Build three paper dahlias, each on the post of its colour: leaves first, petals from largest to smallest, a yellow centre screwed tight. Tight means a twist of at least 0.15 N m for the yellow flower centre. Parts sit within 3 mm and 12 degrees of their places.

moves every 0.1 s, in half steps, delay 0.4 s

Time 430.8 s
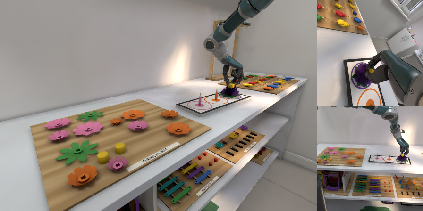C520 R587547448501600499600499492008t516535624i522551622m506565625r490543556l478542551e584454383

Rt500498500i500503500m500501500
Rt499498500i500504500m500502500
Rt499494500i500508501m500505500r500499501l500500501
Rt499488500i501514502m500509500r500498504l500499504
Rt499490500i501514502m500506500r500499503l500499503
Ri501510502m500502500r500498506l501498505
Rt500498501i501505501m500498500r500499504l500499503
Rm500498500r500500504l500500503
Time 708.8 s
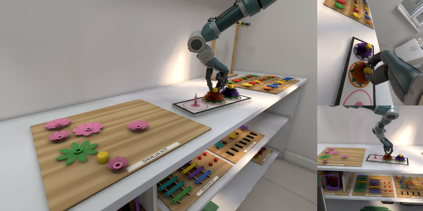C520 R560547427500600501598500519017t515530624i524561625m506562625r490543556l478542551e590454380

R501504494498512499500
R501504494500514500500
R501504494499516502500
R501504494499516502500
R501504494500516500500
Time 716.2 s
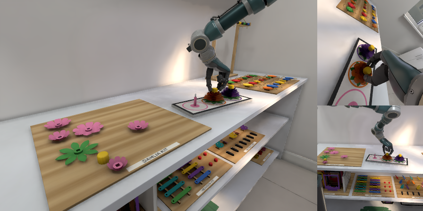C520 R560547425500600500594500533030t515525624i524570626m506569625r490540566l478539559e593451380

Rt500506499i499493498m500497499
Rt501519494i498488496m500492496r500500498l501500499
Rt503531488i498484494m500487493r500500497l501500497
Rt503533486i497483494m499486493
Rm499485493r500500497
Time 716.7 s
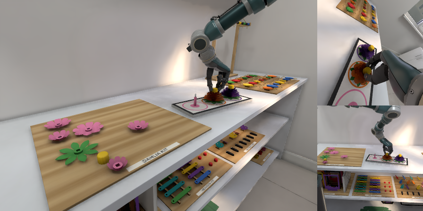C520 R560547425500600500594500533021t515527625i524563626m506562626r490540566l478539559e593451380

Ri496483494r500500497l500500498
Rt502528489i497484494m500486494l500500498
Rt501522492i497487495m501489495r500500497l500501498
Rl500501498
Ri497487496r499501497l500501498
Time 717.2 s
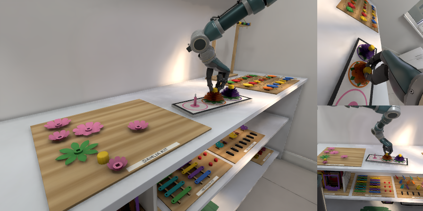C520 R560547425500600500594500533017t516530624i525562626m505562625r491540563l479539556e593451380

Rl500501498
hold
Rr500501499l500501499
hold
Rt502526491i497486495m499488495r500501499
Rt502529489i497484495m499486494r500501499l500500499
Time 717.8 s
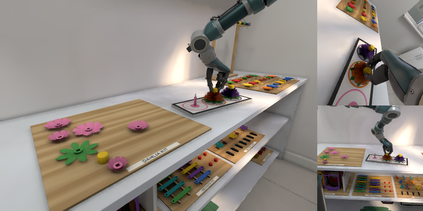C520 R560547425500600500594500533018t516529624i525562626m507562625r490541557l478542552e593451380

Rt503532487i497483494m499485493
R502500496r500501499
R501504498
R501506498t502532487
R499506497500498500500
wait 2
R502506496500502500500
R500506496500504500500
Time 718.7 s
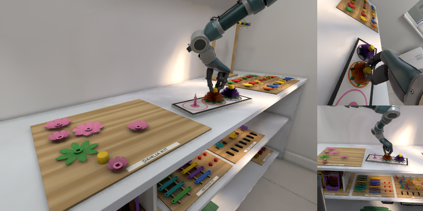C520 R560547425500600500594500533017t515529624i525560626m506561625r490543556l478542551e592452380

R500506496499510502500
R500506496499514502500
R500506496500514500500
R500506496500514500500t506532487
R501506494500516500500
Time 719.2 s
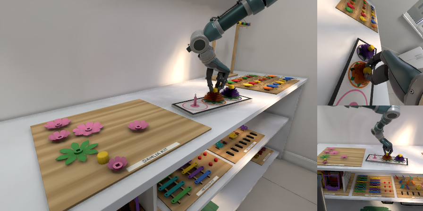C520 R560547425500600501595500530016t515529624i526560626m506561625r490543556l478542551e592452380

R501506494500516500500
R500506496499514502500
R500506496499514502500
R500506496500516500500
R500506496498516499500
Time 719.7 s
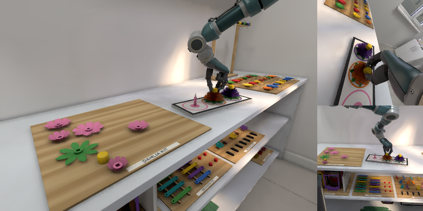C520 R560547425501600501599499517016t514529624i526560626m506562625r490543556l478542551e591455380

R501506494500512500500t507533486
R501506494499506502500
hold
R500506496500502500500
hold
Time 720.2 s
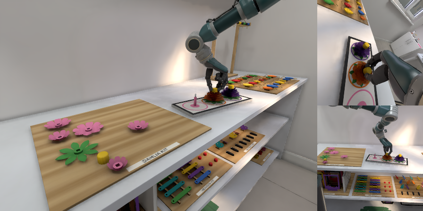C520 R560547426500600501600500505016t514530624i526560626m506562625r490543556l478542551e589457380

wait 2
R500506496499502502500
R500506496499504502500
R501506494500508500500
R501504494500512500500
R501504494498514499500t508532486i495484493
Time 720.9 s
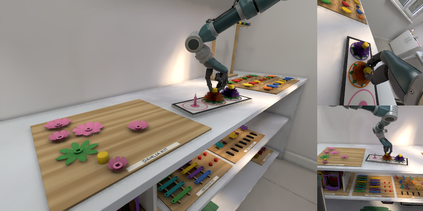C520 R560547425500600501600500503016t515530624i526560626m506562625r490543556l478542551e589457380

R501506494497516501500
R501506494499516502500
R499504493500514500500
R499504493500512500500
R501506494500508500500t511532487
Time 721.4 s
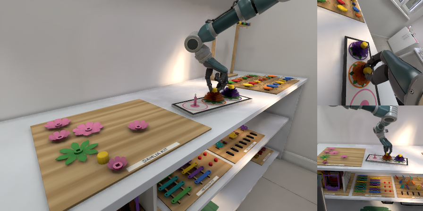C520 R560547425501600500600499494016t514530624i525560626m507562625r490543556l478542551e588458380

R500506496500506500500
R500504496500506500500
R501504494499506502500
R501506494499506502500t512533486m499484492
R500506496500506500500
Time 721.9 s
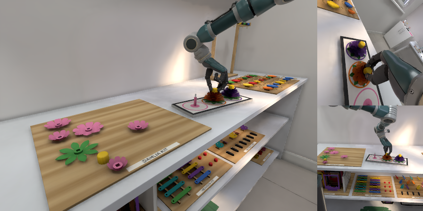C520 R560547425501600501599500485016t513530624i524560625m507562625r490543556l478542551e587460380

R498504495500506500500
R498504495500506500500
R500506496500508500500
hold
R501504494499506502500
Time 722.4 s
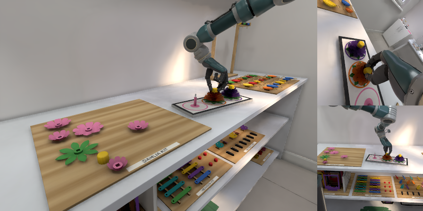C520 R560547425501600500598500481017t513530624i524560625m507562625r490543556l478542551e587460380

hold
R500506496500504500500t513533485i497485494m498483492
R498506495500504500500
hold
R500504496
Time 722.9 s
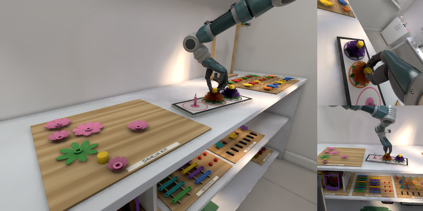C520 R560547425500600500597500476017t513530624i524560625m508562625r490543556l478542551e586461380

R501498498500500500500
hold
hold
hold
Rt513533485
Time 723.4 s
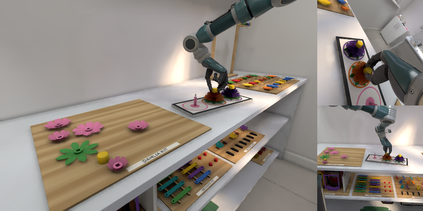C520 R560547425500600500597500475017t514530624i525560625m508563625r490543556l478542551e586461380

Rt510524492i497489496m498487495
Rt503507498i499497499m499496499
Rt494498500i500501500m500501500
Rt493497500i500502500m501502500
Rt495498500i500503500m501502500
Rt497498500i500503500m501503500
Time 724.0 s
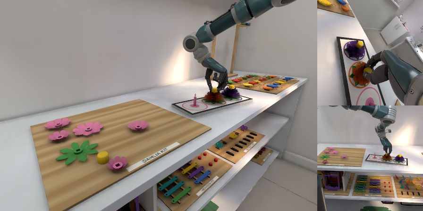C520 R560547425501600500597499476016t522530624i525560625m507562625r490543555l478542551e586461380

Rt499495500i500508500m500506500r500499502l500500501
Rt499493500i500509500m499509500r500498504l500499503
Rt500496500m499507500r500498507l501498506
Rt500499500i499506500l501499504
Ri499502500m499500500
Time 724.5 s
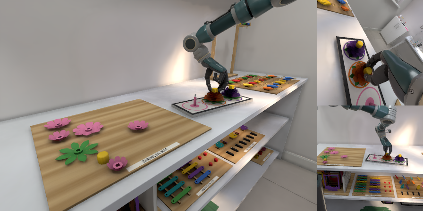C520 R560547425501600500597499475024t515526624i525563625m508566625r490543556l478542551e586461380

Ri499500500m499498500r500500502l500500502
Rr500500502
R499496497r500500502
R499494497r500500502l501499503
R501490498
R502486496
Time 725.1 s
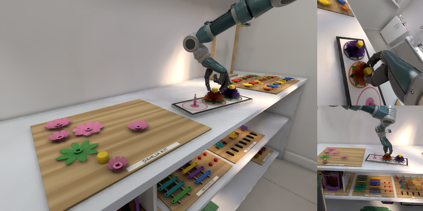C520 R560548425501600500597499475035t515522624i524572625m506572625r490541563l478540557e586461380

R502480496
R502478496
R503484499500498500500
R504494500500496500500
R508498501500492500500
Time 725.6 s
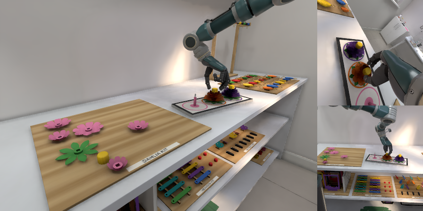C520 R560545425501600500597500475035t515522624i524572625m506571625r490541566l479539560e587460380

R512496503500488500500
R515494505500484500500
R521492507502480501500
R524490511500476500500
R526488512500472500500
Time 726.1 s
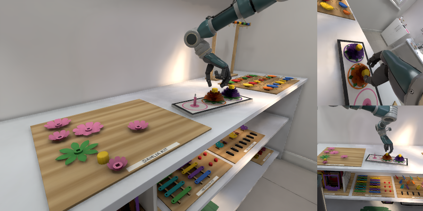C520 R561543426501600500598499481035t515522624i524572625m506571625r490541566l479539560e589457380

R525486513500470500500
R527482512500470500500
R527480514500470500500
R526482512500470500500
R526486512500470500500
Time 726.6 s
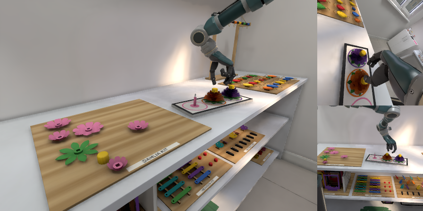C520 R567541430501600500600499504035t515522624i524572625m506571625r490541566l479539560e593449380

R526492512501470503500
R526498512501470503500
R526504512500472500500
R524508511500472500500
R524512511500472500500
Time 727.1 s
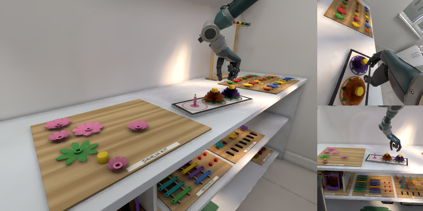C520 R574537434500600500595500531035t515522624i524572625m506571625r490541566l479539560e597438379

R522514510500474500500
R518514508502478501500
R515512505502484501500
R512512503500488500500
R508508501500492500500
